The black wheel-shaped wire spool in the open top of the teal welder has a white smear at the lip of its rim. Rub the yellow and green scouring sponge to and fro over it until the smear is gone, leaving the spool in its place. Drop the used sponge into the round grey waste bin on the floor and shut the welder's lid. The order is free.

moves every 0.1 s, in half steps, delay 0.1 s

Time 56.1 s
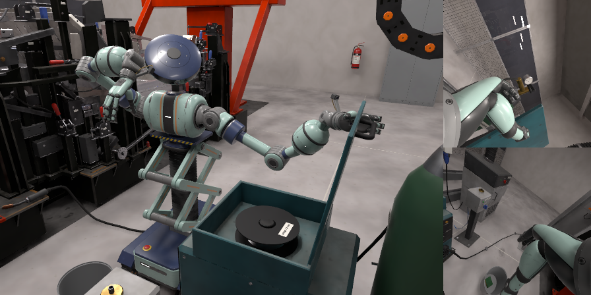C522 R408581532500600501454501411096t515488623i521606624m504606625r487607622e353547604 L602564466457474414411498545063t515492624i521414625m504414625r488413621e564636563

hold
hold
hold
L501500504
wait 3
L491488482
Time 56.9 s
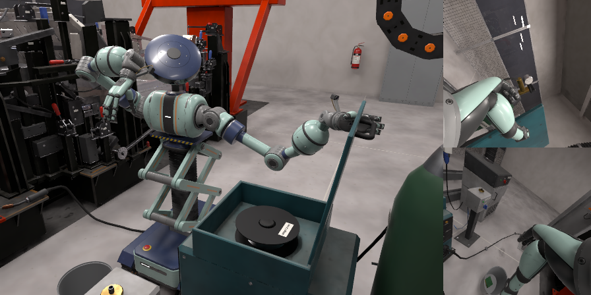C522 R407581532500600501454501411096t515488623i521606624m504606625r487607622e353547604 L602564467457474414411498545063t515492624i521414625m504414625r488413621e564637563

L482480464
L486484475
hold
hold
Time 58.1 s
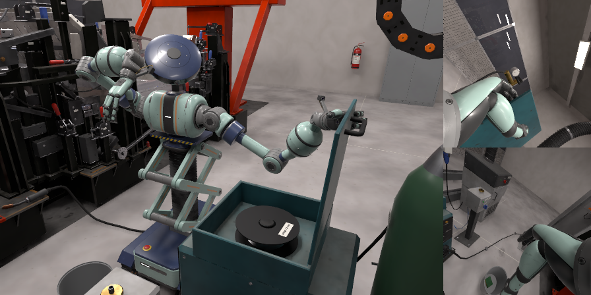C522 R408581532500600501454501411096t515488623i521606624m504606625r487607622e353547604 L585563469446476419416517551043t516479624i521421625m504421625r488422621e562643565

L431514537489510472500t499507501i500499501m500499501r500498500e489536521
L425520538488512470500i500491501m500496501
L423528540488512468500
L425536540490512468500i500496500
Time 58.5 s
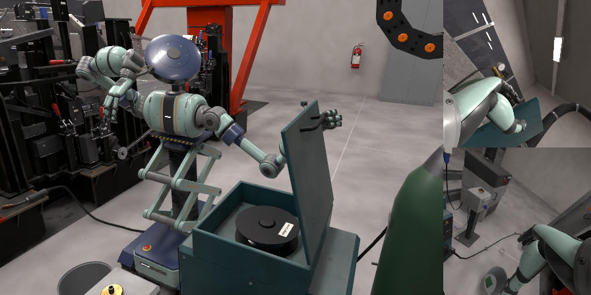C522 R408581532500600501454501411096t515488623i521606624m504606625r487607622e353547604 L568568478436483425426540554048t515483625i521420625m504420625r488420621e558652571

L426542537491510467500
L432546535491510467500
L434552534491510465500
L439560530493508464500t501497499
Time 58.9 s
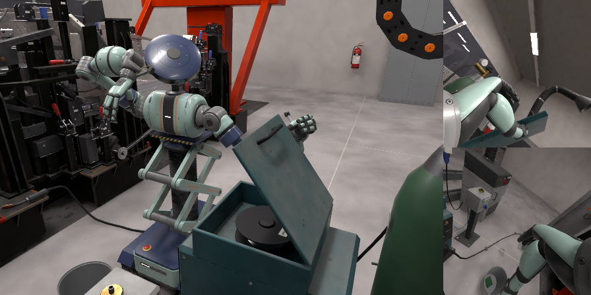C522 R407581532500600501454501411096t515488623i521606624m504606625r487607622e353547604 L551579486428496431443561556054t514489625i521420625m504420625r488420621e553662578

L442566529493508466500t501496499
L448568526493508466500t501495499
L452572525495506464500t500494500
L457576523495504464500t500494500e475528529
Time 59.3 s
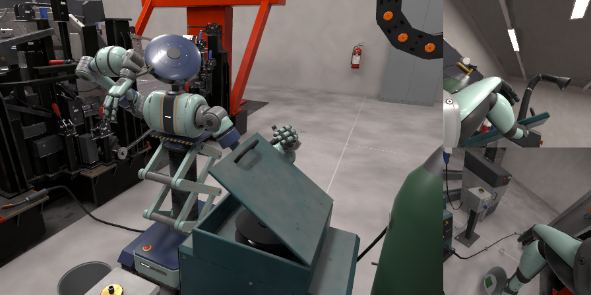C522 R407581532500600501454501411096t515488623i521606624m504606625r487607622e353547604 L539595491426512434464576554054t516489624i521420625m504420625r488420621e546671584

L462580519495504465500t500494500
L470582516495504465500t500494500
L475580512496504467500t500494500
L482572509495502470500t499493500
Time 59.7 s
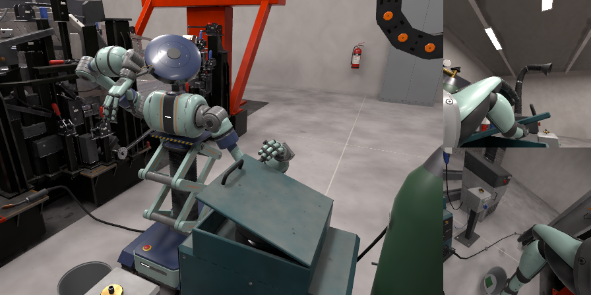C522 R407581532500600501454501411096t515488623i521606624m504606625r487607622e353547604 L530616495430530435489585551053t515488624i521420625m504420625r488420621e539677592

L489562511493500475500
L499548515494500485500
L511536522
L513526523
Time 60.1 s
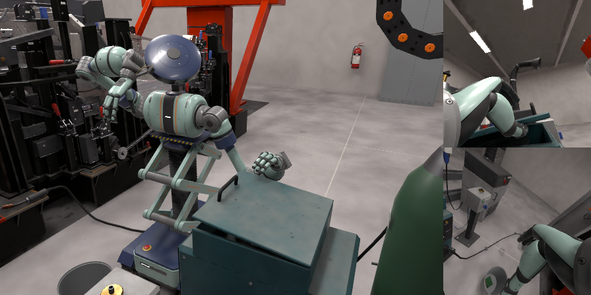C522 R407581532500600501454501411096t515488623i521606624m504606625r487607622e353547604 L530625498434533433496588548051t514486625i521420625m504420625r488420621e533681597

L512516521t501495499
L512510519t502495499
L511510517
L511508517t501503500
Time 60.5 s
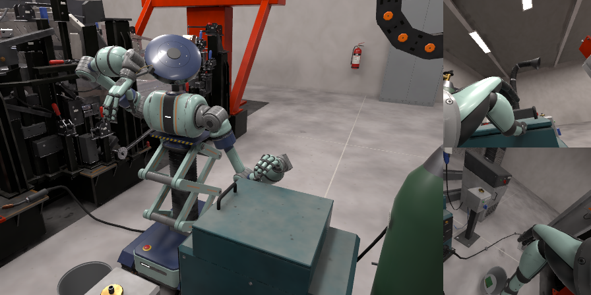C522 R407581532500600501454501411096t515488623i521606624m504606625r487607622e353547604 L532628502433533433496588548046t515481624i521420625m504420625r488420621e531682600

L512504519t500505501
L512502521
L514500520
L516496524
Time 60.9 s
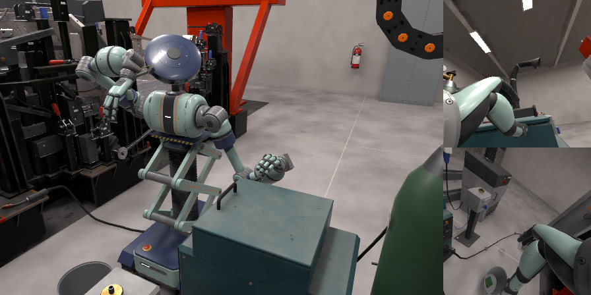C522 R407581532500600501454501411096t515488623i521606624m504606625r487607622e353547604 L535629506433534433496588548051t515486625i521420625m504420625r488420621e531682603

L520490531
L528480539
L533470547
L535464553
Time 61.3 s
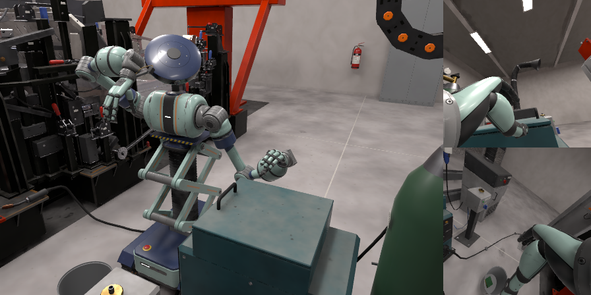C522 R407581532500600501454501411096t515488623i521606624m504606625r487607622e353547604 L542624515433534433496588548051t515486625i521420625m504420625r488420621e534681606

L535462553
L530466544
L524474536
L514484520
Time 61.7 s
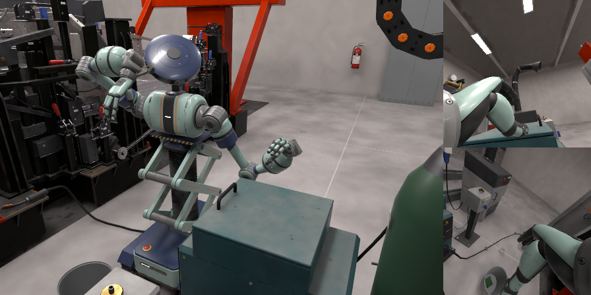C522 R407581532500600501454501411096t515488623i521606624m504606625r487607622e353547604 L548618524434534433496588548051t515486625i521420625m504420625r488420621e539678610

hold
hold
hold
hold
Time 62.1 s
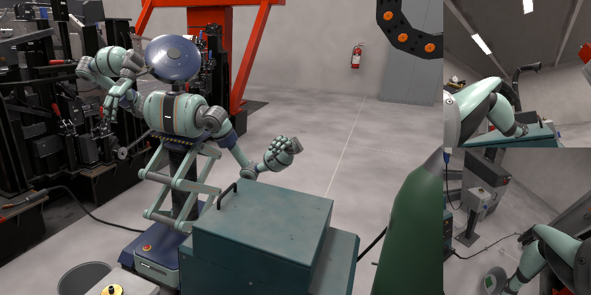C522 R407581532500600501454501411096t515488623i521606624m504606625r487607622e353547604 L548617524433534434496588548051t515486625i521420625m504420625r488420621e539677610

hold
hold
hold
hold
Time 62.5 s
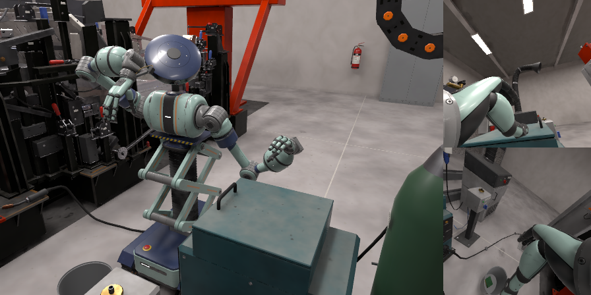C522 R407581532500600501454501411096t515488623i521606624m504606625r487607622e353547604 L548617524433534434496588548051t515486625i521420625m504420625r488420621e539677610

hold
hold
hold
hold
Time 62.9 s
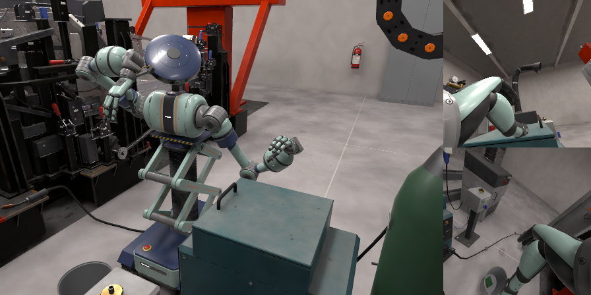C522 R407581532500600501454501411096t515488623i521606624m504606625r487607622e353547604 L548617524433534434496588548051t515486625i521420625m504420625r488420621e539677610

done
